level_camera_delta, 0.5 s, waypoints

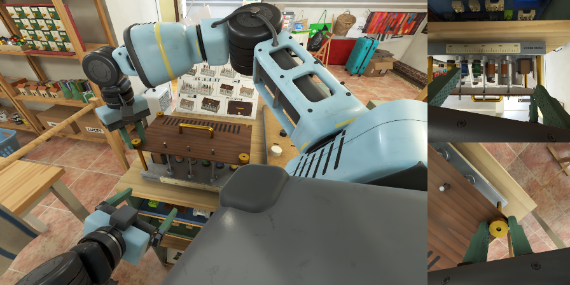R -224 328 397, 2 100 -1, -69 1 -72, 29. L -150 377 227, 21 45 87, -92 -20 33, 110. Base. Head -55 40. Camera 1332, 0 64 77, 100 0 0

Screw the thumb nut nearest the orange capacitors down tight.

R500500500500507500493 B500500500 E500500
